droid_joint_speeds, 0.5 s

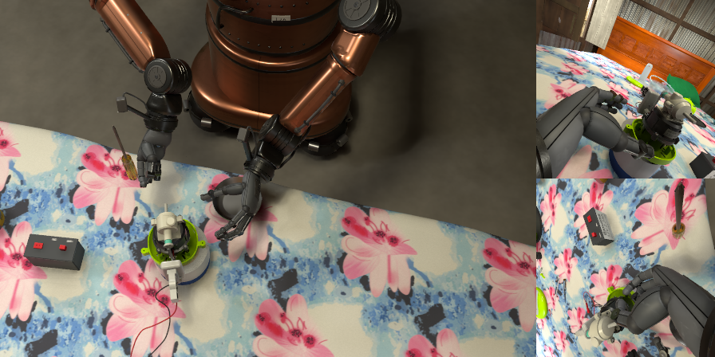R joints 30 92 62 78 33 -55 44, 710 -89 180, 95 27 -15, -3 -40 -91, 4, tips 15 27 90, 15 52 92, 5 37 63, -9 34 56. L joints 23 95 29 61 -38 -41 50, 717 44 134, 58 -78 -22, -81 -59 -5, 76, tips 13 5 104, 17 -83 105, 4 -84 105, -10 -84 102. Torso joints 7. Camera 1172 264 1273, -44 -11 -89, -25 97 1

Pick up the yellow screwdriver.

[0.00, 0.00, 0.00, 0.00, 0.00, 0.00, 0.00, 0.95, 0.000, 0.000, 0.000, 0.000, 0.000, 0.000, 0.000, 0.000, 0.000, 0.000, 0.000, 0.000, -0.12, 0.17, 0.06, -0.29, 0.01, 0.08, 0.10, 0.07, 0.000, 0.000, 0.000, 0.000, 0.000, 0.000, 0.000, 0.000, 0.000, 0.000, 0.000, 0.000, 0.000]
